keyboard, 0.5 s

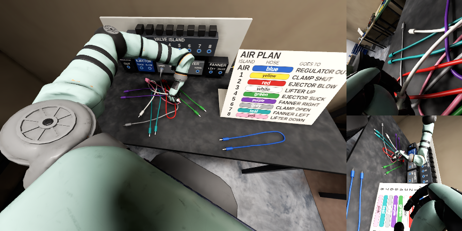R 396 243 75, 24 94 25, -72 0 70, 13, tips 14 22 90, 14 58 91, 5 36 62. L -6 503 374, 18 98 -13, 61 -1 79, 0, tips 15 -35 91, 16 -41 92, 6 -36 58. Base. Head 30 56. Camera 535, -4 87 49, 100 5 0

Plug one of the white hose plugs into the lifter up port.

R> d1 x1 L> d1 s1 middle 0 4 -4
